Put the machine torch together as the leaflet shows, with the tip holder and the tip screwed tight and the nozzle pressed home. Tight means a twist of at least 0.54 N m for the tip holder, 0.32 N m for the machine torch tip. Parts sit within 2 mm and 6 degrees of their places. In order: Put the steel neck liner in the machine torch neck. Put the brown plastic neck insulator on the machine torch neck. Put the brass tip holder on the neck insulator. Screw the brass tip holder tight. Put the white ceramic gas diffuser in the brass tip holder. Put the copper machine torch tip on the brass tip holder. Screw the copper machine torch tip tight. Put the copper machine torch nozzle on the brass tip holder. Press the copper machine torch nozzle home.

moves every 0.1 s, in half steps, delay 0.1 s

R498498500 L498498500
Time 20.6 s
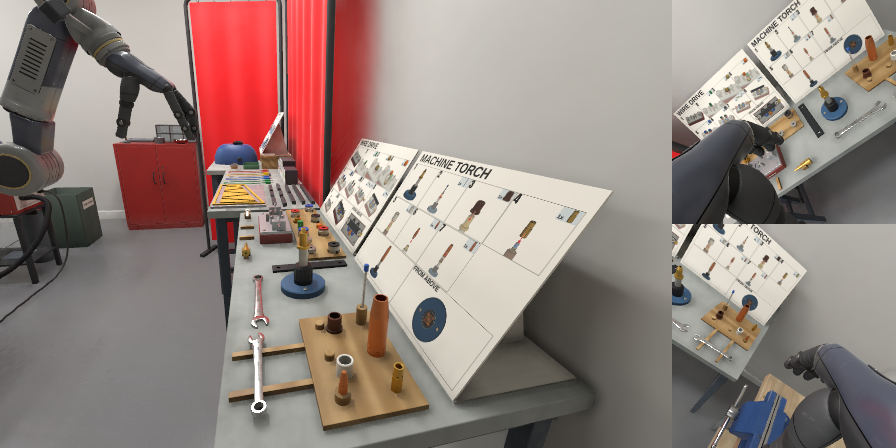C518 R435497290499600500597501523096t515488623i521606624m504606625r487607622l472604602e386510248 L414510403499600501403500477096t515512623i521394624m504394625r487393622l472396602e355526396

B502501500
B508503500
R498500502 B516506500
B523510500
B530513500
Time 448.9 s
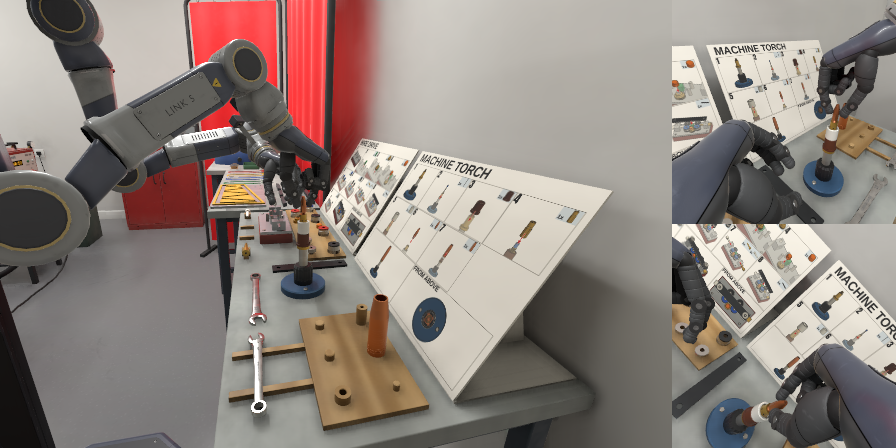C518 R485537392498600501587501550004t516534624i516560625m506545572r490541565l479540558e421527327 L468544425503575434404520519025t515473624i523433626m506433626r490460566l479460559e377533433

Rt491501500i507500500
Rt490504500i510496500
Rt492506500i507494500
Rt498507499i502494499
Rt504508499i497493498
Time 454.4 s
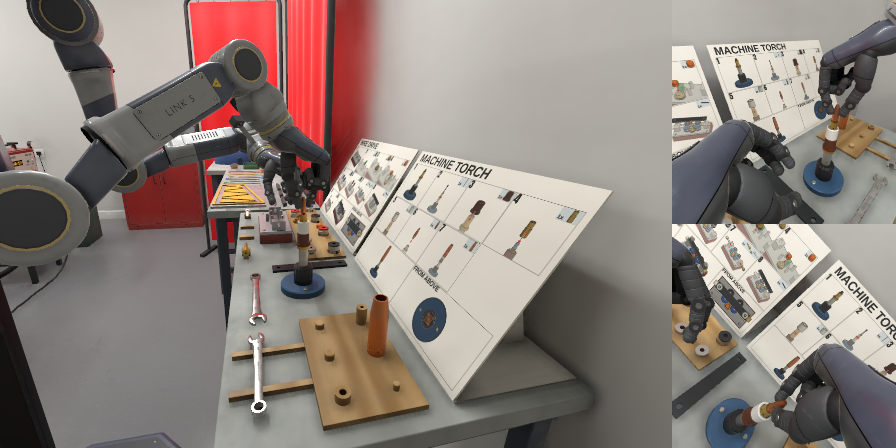C518 R485537392499600501587501550000t513537624i516557625m506545572r490541565l479540558e421527327 L468544425503575434404520519025t515473624i523433626m506433626r490460566l479460559e377533433

Rt503496500i499505500
Rt501496500i499505500
Rt497497500i502503500
Rt492500500i507500500
Rt490504500i510497500
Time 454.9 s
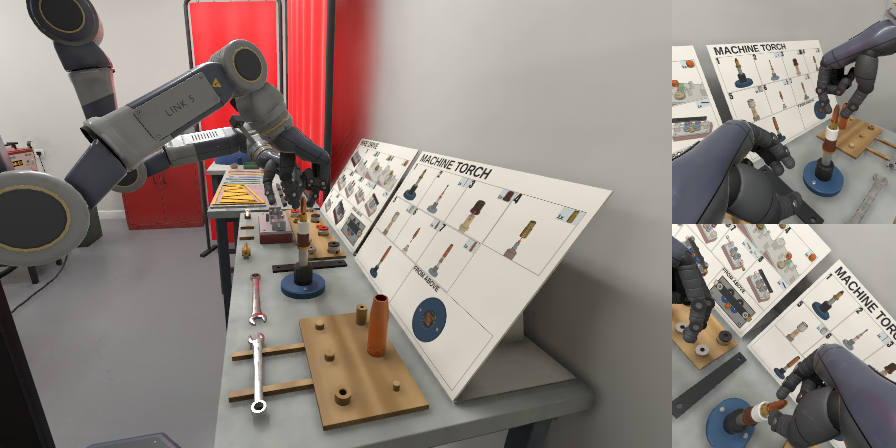C518 R485537392498600501587501550006t514532624i517561625m506545572r490541565l479540558e421527327 L468544425503575434404520519025t515473624i523433626m506433626r490460566l479460559e377533433

Rt491506500i509495500
Rt497506499i503494499
Rt503507499i498493499
Rt507508499i495491498
Rt508505500i496494499
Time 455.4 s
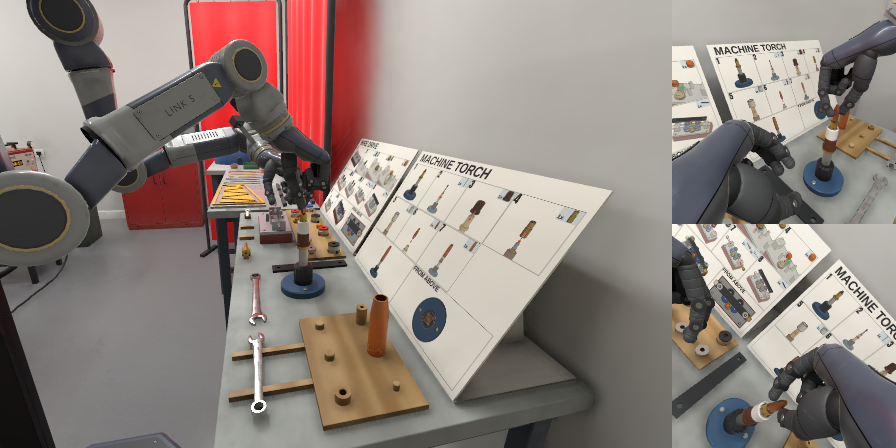C518 R485537392498600501587501550000t505540624i526554624m506545572r490541565l479540558e421527327 L468544425503575434404520519025t515473624i523433626m506433626r490460566l479460559e377533433

hold
Rt507504499i498496498
Rt507505498i497496497
Rt508505498
Ri497496498
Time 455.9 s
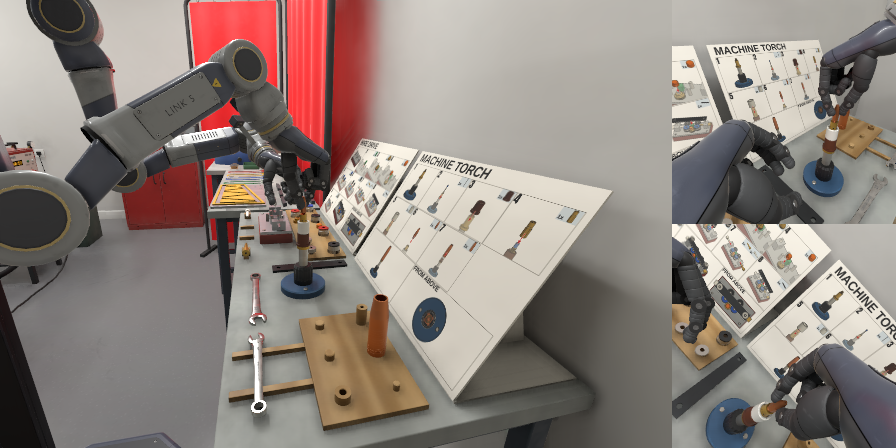C518 R485537392498600501587501550000t508539624i521554625m506545572r490541565l479540558e421527327 L468544425503575434404520519025t515473624i523433626m506433626r490460566l479460559e377533433

Rt509506498i497495498
hold
Rt508508497
Rt504500499i499501500
Rt503497500i499504500
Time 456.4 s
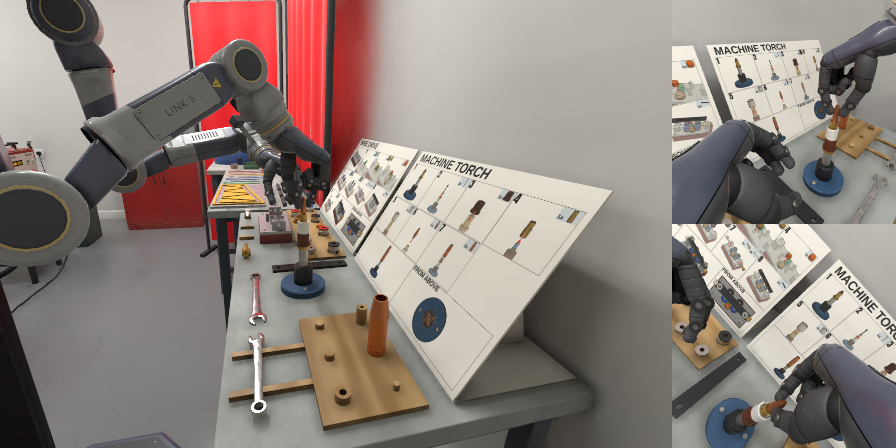C518 R485537392498600501587501550000t513537624i517557625m506545572r490541565l479540558e421527327 L468544425503575434404520519025t515473624i523433626m506433626r490460566l479460559e377533433

Rt502496500i499505500
Rt499497500i500504500
Rt494499500i505501500
Rt490502500i509498500
Rt490505500i510495500
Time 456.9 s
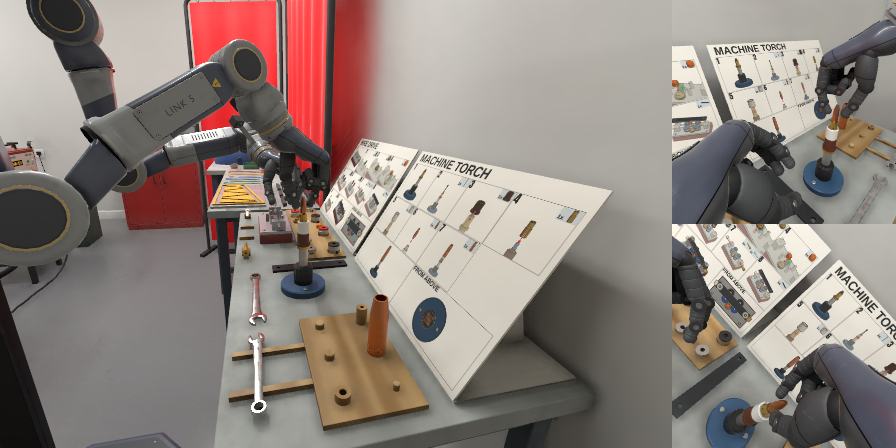C518 R485537392498600501587501550006t513533624i518562625m506545572r490541565l479540558e421527327 L468544425503575434404520519025t515473624i523433626m506433626r490460566l479460559e377533433

Rt494506500i505494500
Rt501507499i500493499
Rt506508499i496492498
Rt507508499i495492498
Rt507505500i497496499
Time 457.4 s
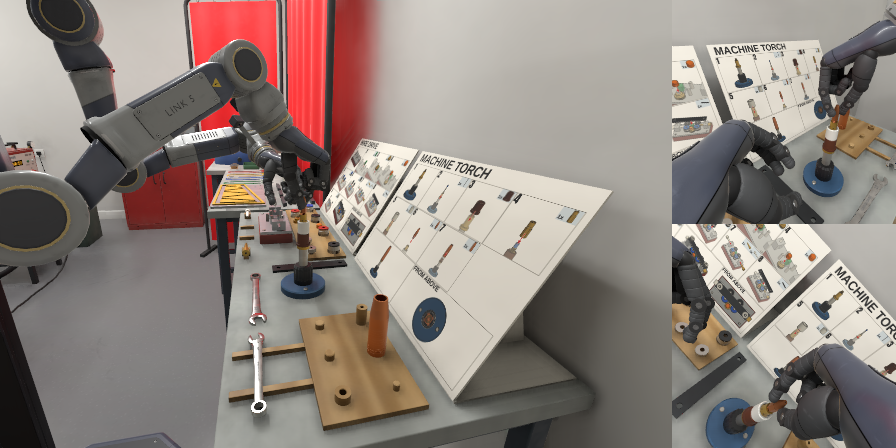C518 R485537392498600500587501550000t507540624i524552624m506545572r490541565l479540558e421527327 L468544425503575434404520519025t515473624i523433626m506433626r490460566l479460559e377533433

Rt507504499i498497499
Ri498497498
Rt508505498i497496498
Rt508505498
Rt509506498i497495498
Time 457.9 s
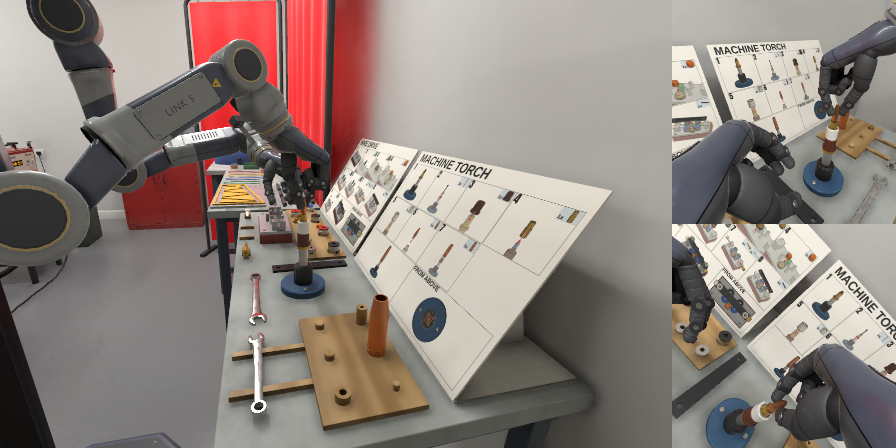C518 R485537392498600501587501550000t509539624i521555625m506545572r490541565l479540558e421527327 L468544425503575434404520519025t515473624i523433626m506433626r490460566l479460559e377533433

Ri497495497
Rt508508497
Ri499493498
Rt503498499i499502500
Rt502495500i499505500
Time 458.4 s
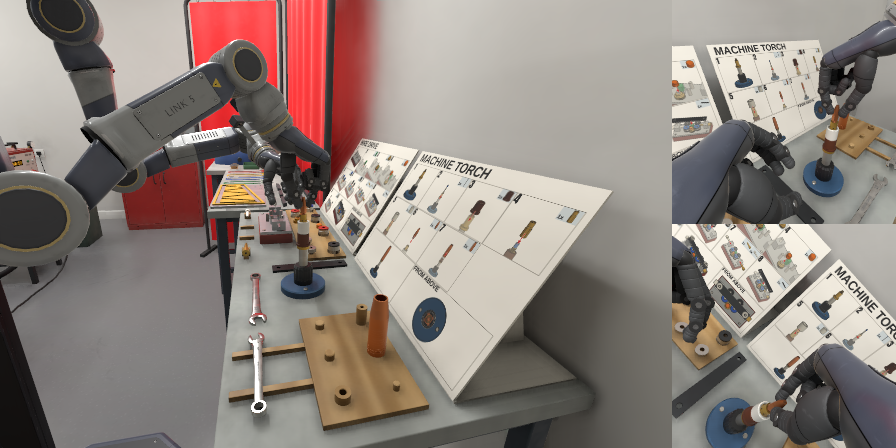C518 R485537392498600501587501550000t514537624i516557625m506545572r490541565l479540558e421527327 L468544425503575434404520519025t515473624i523433626m506433626r490460566l479460559e377533433

Rt501496500i500505500
Rt496498500i503503500
Rt491501500i507499500
Rt489504500i510496500
Rt492506500i507494500
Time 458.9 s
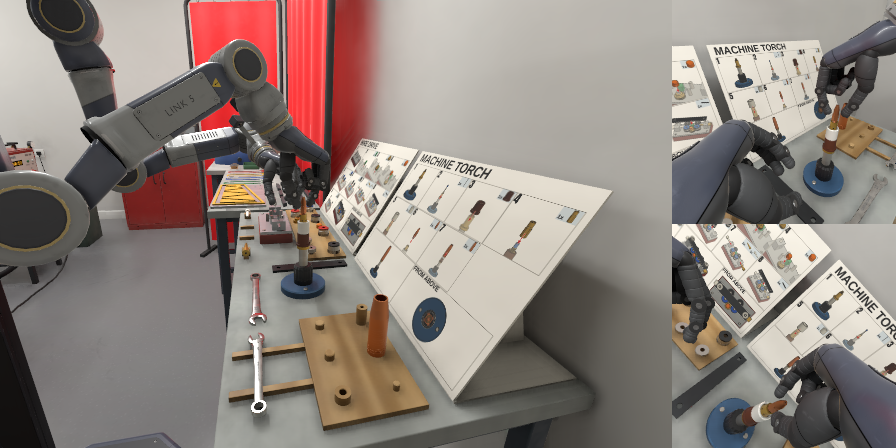C518 R485537392498600501587501550005t511533624i519561625m506545572r490541565l479540558e421527327 L468544425503575434404520519025t515473624i523433626m506433626r490460566l479460559e377533433

Rt498507500i502494500
Rt504508499i497493498
Rt508508499i496492498
Rt508505500i497495499
Rt507504499
